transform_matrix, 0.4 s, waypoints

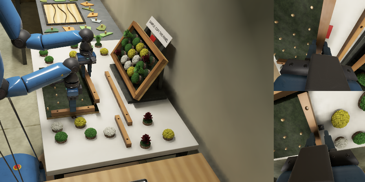R 395 -124 60, 0 0 -100, -5 -100 0, 31. L 506 103 95, 0 0 -100, 100 3 0, 22. Base. Camera 218 -1415 1027, 30 78 -55, 95 -31 8
right matrix: 0.999 -0.053 0.000 0.395 -0.053 -0.999 0.000 -0.124 0.000 0.000 -1.000 0.060; gripper: 0.031
left matrix: -0.028 1.000 -0.002 0.506 1.000 0.028 -0.003 0.103 -0.003 -0.002 -1.000 0.095; gripper: 0.022
base: 0.000 0.000 0.000

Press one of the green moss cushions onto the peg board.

right matrix: 0.895 -0.447 -0.005 0.332 -0.447 -0.895 -0.001 -0.254 -0.004 0.003 -1.000 0.066; gripper: 0.072
left matrix: -0.011 1.000 0.003 0.352 1.000 0.011 -0.004 0.117 -0.004 0.003 -1.000 0.098; gripper: 0.008
